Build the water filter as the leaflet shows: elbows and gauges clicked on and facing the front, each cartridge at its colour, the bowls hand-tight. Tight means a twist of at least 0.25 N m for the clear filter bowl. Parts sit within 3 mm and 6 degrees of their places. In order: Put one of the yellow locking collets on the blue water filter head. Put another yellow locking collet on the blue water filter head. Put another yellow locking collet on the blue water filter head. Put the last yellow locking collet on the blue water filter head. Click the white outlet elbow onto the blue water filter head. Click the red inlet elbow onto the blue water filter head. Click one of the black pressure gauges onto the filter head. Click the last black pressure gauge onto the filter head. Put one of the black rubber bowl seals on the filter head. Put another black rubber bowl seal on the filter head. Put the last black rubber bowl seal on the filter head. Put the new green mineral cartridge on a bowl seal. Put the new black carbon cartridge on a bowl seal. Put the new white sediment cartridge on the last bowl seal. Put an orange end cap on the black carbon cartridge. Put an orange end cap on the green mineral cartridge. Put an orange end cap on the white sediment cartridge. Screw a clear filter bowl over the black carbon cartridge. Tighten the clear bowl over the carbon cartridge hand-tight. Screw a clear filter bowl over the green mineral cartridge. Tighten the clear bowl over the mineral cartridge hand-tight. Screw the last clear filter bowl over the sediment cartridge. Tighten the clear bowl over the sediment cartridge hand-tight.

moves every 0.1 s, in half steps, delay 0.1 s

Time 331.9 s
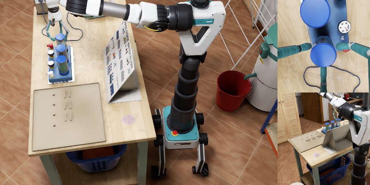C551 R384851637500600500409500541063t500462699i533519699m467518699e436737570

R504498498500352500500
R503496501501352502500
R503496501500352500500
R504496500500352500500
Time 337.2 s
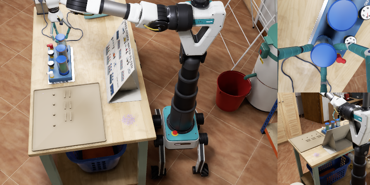C551 R384851636501600500400501504052t500467699i528515699m471516699e436736571

R503496501501648502500
R503496501500624500500
R503496501500580500500
R503496501500540500500
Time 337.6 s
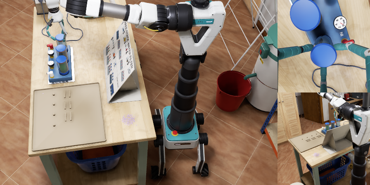C551 R384851636500600500433500574052t500468699i528515699m471516699e435738569

hold
hold
hold
hold
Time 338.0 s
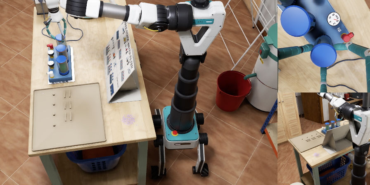C551 R384851636500600500447500585052t500467699i528515699m471516699e435739568

R503498501t500512498i484493496m514490497
Rt500504499i494498499m505497499
Rt500499500i501500500m499500500
R503496501500492500500t500499500i501501500m499501500
R503496501500454500500t500499500i501501500m499501500
R504496498500410500500t500499500i502501500m498501500
R504496498500376500500t500497500i503502500m497502500
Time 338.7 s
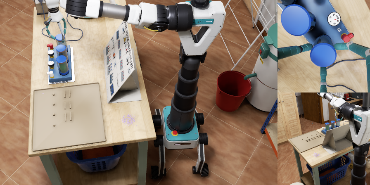C551 R384851637500600500442500581057t500465699i530516699m469517699e435739569

R504498498500360500500
R504498500500356500500i502502500
R503498501500354500500
R503496501500352500500i501501500
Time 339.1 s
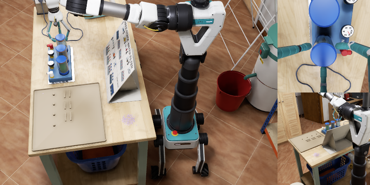C551 R384851636500600500403500523063t500462699i533518699m466519699e436736570

R502496499500352500500
R504496498500352500500t500499500
R504498498500352500500m500501500
R504498498500352500500
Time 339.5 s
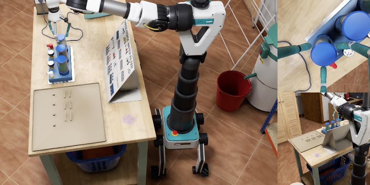C551 R384851636500600500416500445064t500462699i533519699m466519699e437733573

R502498499500352500500
R502496499500352500500
R503496501501352502500
R504496498501352502500
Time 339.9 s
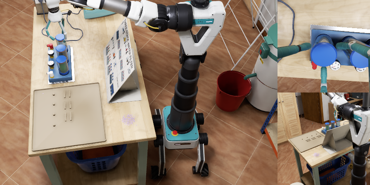C551 R384851636500600500483500401064t500461699i533519699m466520699e438730577

R502496499501354502500
R504496500500354500500
R502498499500352500500
R503498501500352500500
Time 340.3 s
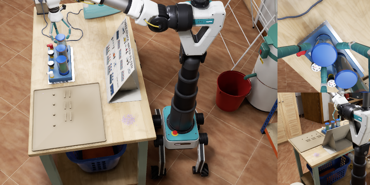C551 R384851636500600500560500420064t500461699i533519699m466520699e440725583

R504498498501352502500
R504496498501354502500
R504496498500360500500
R503496501500398500500
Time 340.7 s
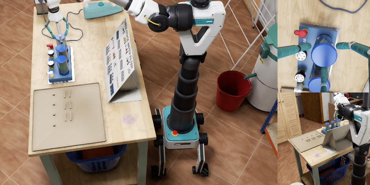C551 R384851636500600500599500489064t500461699i533519699m466520699e443721591

R503496501500442500500
hold
hold
hold
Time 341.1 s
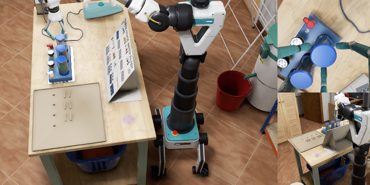C551 R384851637500600500594500533064t500461699i533519699m466520699e444719596

hold
Rt500504500i496498500m504497500
hold
Rt500504500m504497500
Rt500504500i496498500m504498500
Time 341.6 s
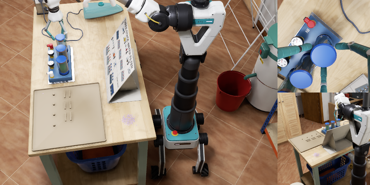C551 R384851637500600499594500534058t500464699i531517699m469518699e444719597

Rm500501500
Rt500499501i500500501m501500500
Rt500505499i493496498m509494498
Rt500512497i484491496m518489495
Rt500517496i479488494m522487494
hold
R504496498500524500500
R504498498500568500500
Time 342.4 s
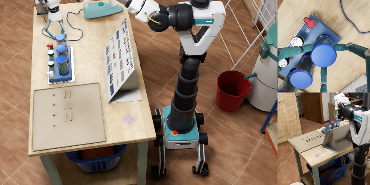C551 R384851637500600499594500533053t500467699i528516699m471517699e444719597

R504498498500608500500m521487494
R504498498500634500500
R503498496502644499500
R502498499502646499500
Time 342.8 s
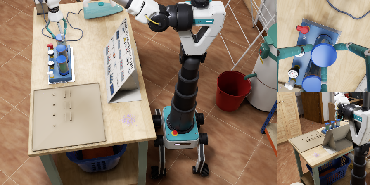C551 R384851637500600499599500487052t500467699i528516699m472518699e442721591

R502498499502648499500
R502498499501648502500i478490494m520486494
R502498499501648502500
R502498499501648502500
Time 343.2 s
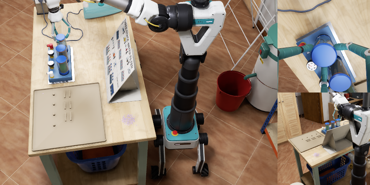C551 R384851637500600500559500419052t500467699i529516699m472518699e440725583

R502498499500648500500
R502498499500648500500
R502498499500648500500
R502498499500648500500
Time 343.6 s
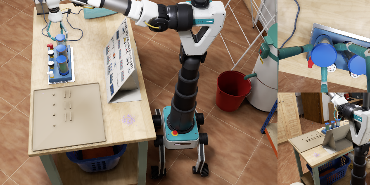C551 R385851637500600500481500402052t500467699i528516699m472518699e438730577

R500498500500648500500
R500498500500648500500
R500498500500648500500i478491494m519485494
R500498500500648500500
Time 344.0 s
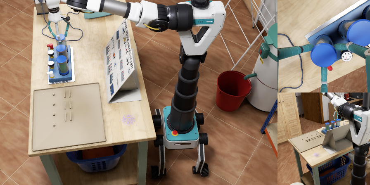C551 R385851636500600500416500446052t500467699i528516699m472517699e436734573

R502498499500648500500
R501498502500648500500
R503498501500648500500
R503498501500648500500
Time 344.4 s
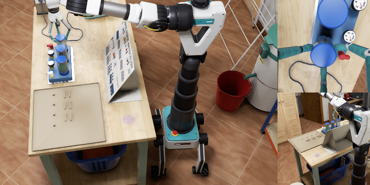C551 R384852636500600500403500525052t500467699i528516699m471516699e436737570

R503498501500624500500
R503498501500580500500
hold
hold
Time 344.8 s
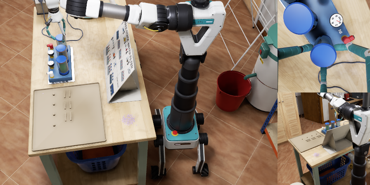C551 R384852636500600500442500582052t500467699i527516699m471516699e435739569

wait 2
Rt500512497i485493496m516490496
Rt500504499i495497499m505497499
Rt500499500i501500500m499500500
R504498500500494500500t500499500i501501500m499501500
R504496500500456500500t500499500i501501500m498501500
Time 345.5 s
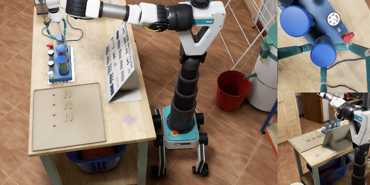C551 R384852636500600500447500585055t500466699i529516699m470517699e435739569

R504496500500412500500t500498500i501501500m498501500
R502496499500376500500t500497500i503501500m497502500
R502498499501360502500i503501500m498501500
R502498499501354502500t500499500
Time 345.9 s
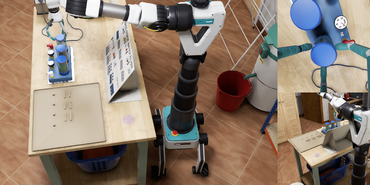C551 R384852637500600500420501560060t500463699i531518699m468518699e435738569

R502496499500354500500t500499500i502501500
R504496498500352500500m499501500
R502496499500352500500
R504498500500352500500
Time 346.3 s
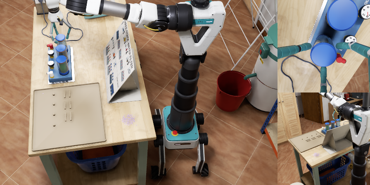C551 R384852636500600500401500484064t500461699i533519699m467519699e436736571

R503496501500354500500t500500501
R504498498500354500500
R502496499501354502500
R504498498501352502500
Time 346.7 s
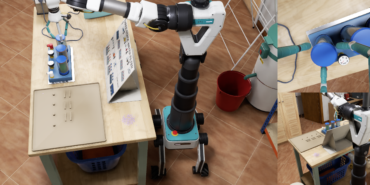C551 R384852637500600500444500417065t500461700i534519699m466519699e437733574

R502496499501352502500
R504498500500352500500
R502498499500352500500
R502496499500352500500
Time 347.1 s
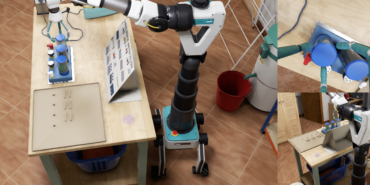C551 R384852636500600500522500402065t500461700i534519699m466519699e438728579

R502496499501354502500
R504496498501354502500
R504496500501354502500
R504496500500352500500
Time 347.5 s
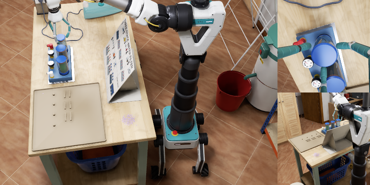C551 R384852636500600500586500449065t500461700i534519699m466520699e440724585

R504498498500360500500
R503496501500398500500
R502498499500442500500
hold
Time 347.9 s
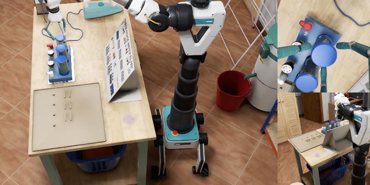C551 R384852636500600499598500522065t500461700i534519699m466520699e443720594

hold
hold
hold
R504496498t500505500i496498501m504498501
hold
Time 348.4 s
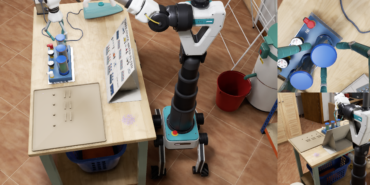C551 R384852637500600499595500532065t500461700i534519699m466520699e444720595

Rt500505500i496498500m504498500
Rt500506500i495497500m505497500
Ri495497500m501499500
Rt500504499i494497499m506497499
Rt500512496i485491495m516491495
Rt500520494i475486492m526485492
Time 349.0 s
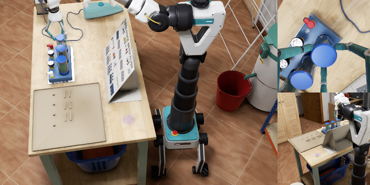C551 R384852637500600499595500532054t500467700i529517700m470518700e444720595

R504496498500524500500t500522494i473485491m528484491
R504496498500566500500
R504496498500606500500
R504496498501630502500
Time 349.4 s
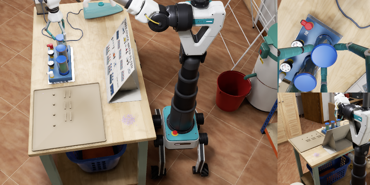C551 R384852637500600499599500514052t500469699i528516699m471517699e443720594

R504496498501640502500t500520495i472486491
R504496498500642500500
R504496498500644500500
R504496498500644500500
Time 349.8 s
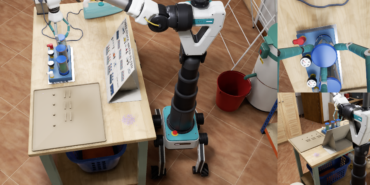C551 R384852637500600499581500442052t500469699i529516699m471517699e441724586

R503496496500644500500
R503496496500644500500
R503496496500644500500
R501496497500644500500i472487491m525483492
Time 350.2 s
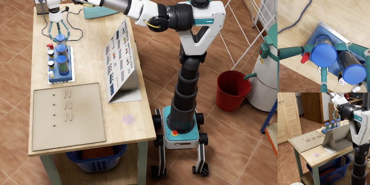C551 R384852637500600500515500401052t500469699i529516699m472517699e438728579

R501496497500644500500
R501496497500644500500
R501496497500644500500
R499496498500644500500
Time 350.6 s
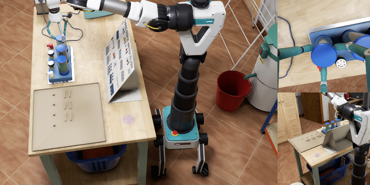C551 R385852637500600500440500420052t500469699i529516699m471517699e437732575

R499496498500644500500
R500496500500644500500
R500496500500636500500
R500496500500624500500
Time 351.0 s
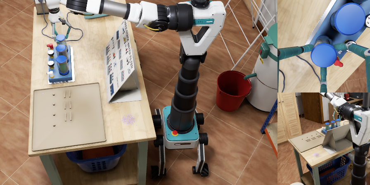C551 R385852636500600500401500487052t500468699i528516699m471516699e436736572

R500496500502606499500
R500496500500588500500i471489491
R500496500500564500500
Ri466495491m519479492
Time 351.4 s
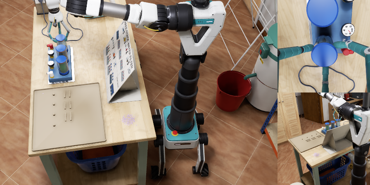C551 R385852637501600500410501543052t500468699i533511699m476520699e435738570

R498496496501520502500i464498491m516476493
Ri463500491m515474493
Ri463501491m515472492
hold
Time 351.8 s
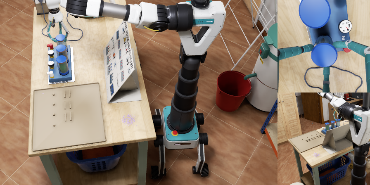C551 R385852636500600500415500552052t500468699i532511699m476522699e435738569

Rt500515497i474494494m516484495
Rt500505499i491500499m504492499
R500498500t500499500i501500500m500501500
Rt500499500i501502500m499500500
R502496499t500499500i501503500m498501500
Rt500499500i502502500
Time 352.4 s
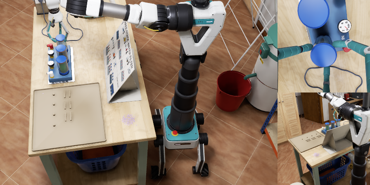C551 R384852637500600500415500553056t500465699i533511699m475523699e435738569

R502492499t500496500i503503500m495501500
R502486499t500496500i502505500m494499500
R503476501i500505500m494497500
R504462500i499504500
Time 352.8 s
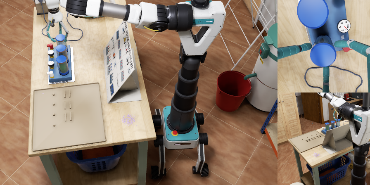C551 R384852636500600500416500554063t500462699i535515699m470524699e435738569

R506448499m498498500
R519430497i499502500
R536416490m499499500
R560410484
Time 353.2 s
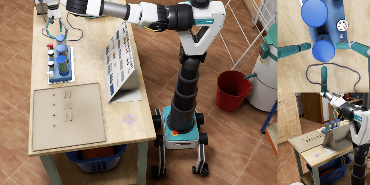C551 R385845636500600500416500554065t500461699i534519699m467520699e437735568

R579410479
R585428478
R582448479
R564468484
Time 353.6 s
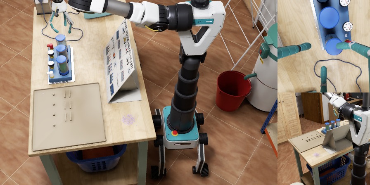C551 R395831634499600501416499554065t500461699i534520699m466520699e443723561

R545480490
R526488493
hold
hold
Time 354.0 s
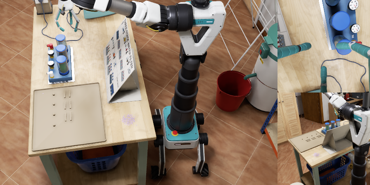C551 R403827632499600500416499554065t500461699i534520699m466520699e447718557

hold
R503498501
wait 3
R502498504
hold
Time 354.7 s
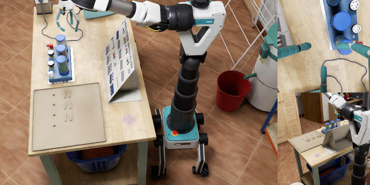C551 R404827632500600500416500554065t500461699i534520699m466520699e447718557

hold
hold
hold
hold
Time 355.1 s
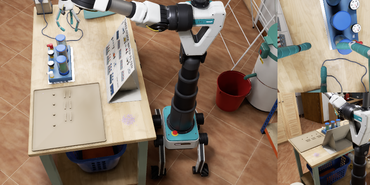C551 R404827632500600500416500554065t500461699i534520699m466520699e447718557

hold
hold
hold
hold
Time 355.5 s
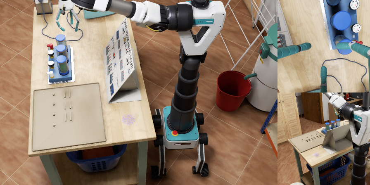C551 R404827632500600500416500554065t500461699i534520699m466520699e447718557

hold
hold
hold
hold
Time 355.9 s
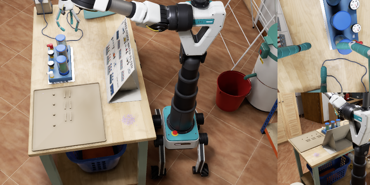C551 R404827632500600500416500554065t500461699i534520699m466520699e447718557

done
